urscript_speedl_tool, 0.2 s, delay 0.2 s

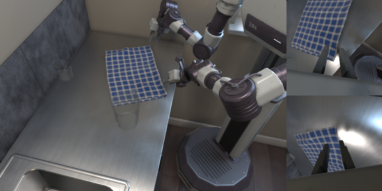R 50 809 1088, -35 93 -4, 92 36 17, 29. L 113 807 768, -50 75 44, 87 42 27, 30. Camera 869, 0 76 64, 100 0 0

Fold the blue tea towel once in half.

speedl(in_tool([0.037, -0.009, 0.065, -0.55, 0.05, -0.09]), a=5) # right
rq_move(174) # right
speedl(in_tool([-0.049, -0.003, 0.040, -0.67, 0.00, -0.28]), a=5) # left
rq_move(173) # left
